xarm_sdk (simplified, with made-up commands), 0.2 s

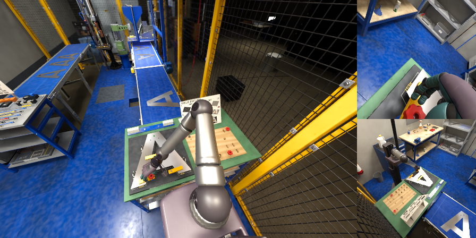R 337 229 89, 0 -1 -100, -16 99 -1, 47, tips 15 16 125, 24 78 125, 7 78 125, -10 40 66, -21 39 60. Base. Camera 20 130 946, 66 -20 -72, -29 -96 0
arm.set_servo_cartesian([337.0, 228.7, 89.0, -179.2, 0.0, -170.9])
arm.set_gripper_position(419)
arm.move_thumb(15.4, 15.5, 124.6)
arm.move_index(24.0, 77.6, 125.4)
arm.move_middle(6.6, 78.0, 125.2)
arm.move_ring(-9.8, 40.1, 66.1)
arm.move_little(-21.1, 38.9, 59.7)
base.move(0.0, 0.0, 0.0)

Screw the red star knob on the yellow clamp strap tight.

arm.set_servo_cartesian([342.1, 225.2, 91.3, -180.0, 0.0, -136.4])
arm.set_gripper_position(418)
arm.move_thumb(15.1, 15.4, 124.5)
arm.move_index(24.0, 77.4, 125.4)
arm.move_middle(6.7, 78.1, 125.2)
arm.move_ring(-9.8, 40.5, 66.3)
arm.move_little(-20.8, 38.8, 59.7)
